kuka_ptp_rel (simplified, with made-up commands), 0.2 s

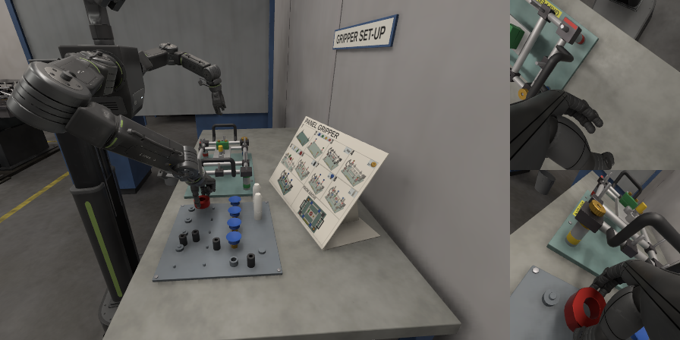R joints 65 89 -109 115 114 -27 -69, 326 -320 46, 0 0 -100, 40 92 0, 44, tips 12 11 105, 20 68 105, 5 68 105, -8 33 52, -17 33 47. L joints 117 66 -130 117 81 -70 -54, 452 347 203, 29 66 -69, 9 70 71, 32, tips 12 -17 104, 20 -61 106, 5 -62 105, -8 -34 55, -18 -33 50. Torso joints 831. Base. Camera 357 -1027 477, 19 88 -43, 98 -21 -1

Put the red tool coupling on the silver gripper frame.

R: PTP_REL {A1 1.29, A2 2.40, A3 2.12, A4 2.51, A5 -1.65, A6 -3.04, A7 2.98}
R: GRIP(29.5)
R: SET_ring({ring_x 0.1, ring_y -0.1, ring_z -1.0})
R: SET_little({little_x -0.7, little_y 0.0, little_z -1.4})
L: PTP_REL {A1 -0.02, A2 -0.04, A3 0.00, A4 -0.05, A5 0.02, A6 0.02, A7 -0.02}
